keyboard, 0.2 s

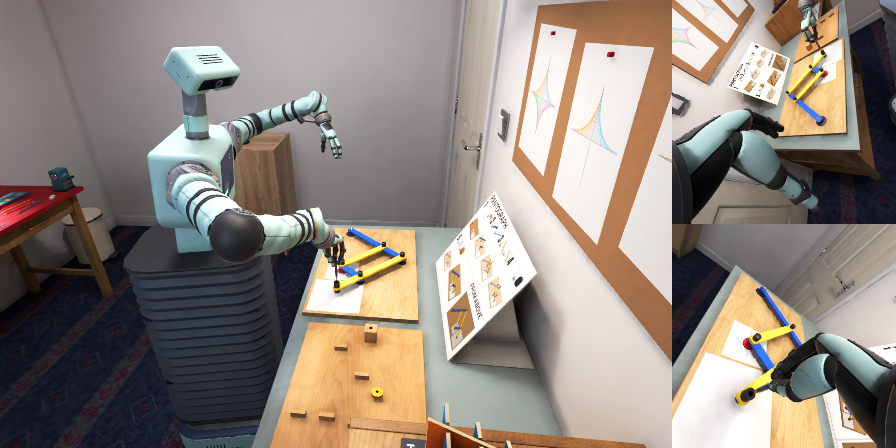R -32 606 927, 3 100 5, 58 -6 81, 0, tips 12 33 104, 18 42 104, 4 46 105. L -45 461 1475, 0 100 0, -57 0 82, 81, tips 13 10 103, 18 -89 104, 3 -90 105. Base. Camera 734, -2 46 89, 100 5 0

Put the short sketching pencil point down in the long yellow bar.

R> d1 f7 s1
